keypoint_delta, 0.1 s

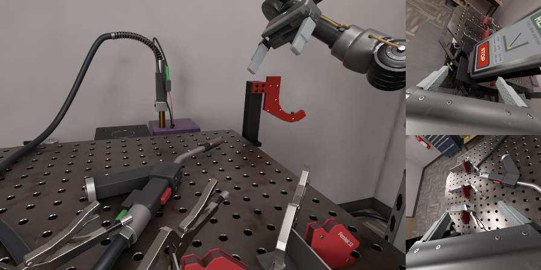R 140 20 533, -44 69 -58, -46 38 80, 110. L 558 90 235, -81 59 -1, -25 -33 91, 110. Camera 327, 1 33 94, 100 -3 0

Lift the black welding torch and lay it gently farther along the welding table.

R459518476506525512507508520 L499501499
